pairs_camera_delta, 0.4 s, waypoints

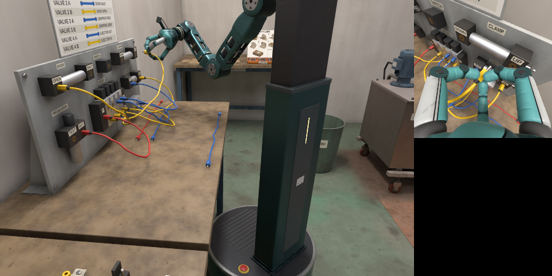R -269 -381 1270, -81 58 -11, -19 -7 98, 11, tips 0 -16 136, 8 5 133, -13 8 136. Base. Camera 1290, -2 -91 -42

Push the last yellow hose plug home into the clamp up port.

position x=-26 y=-4 z=+48 rotation rx=-0.1 ry=+1.4 rz=+0.9 grip=-11 thumb thumb_x=+0 thumb_y=+7 thumb_z=-5 index index_x=-1 index_y=-3 index_z=-1 middle middle_x=+9 middle_y=-9 middle_z=-9 | base forward=+0 left=+0 turn_left=+0.0
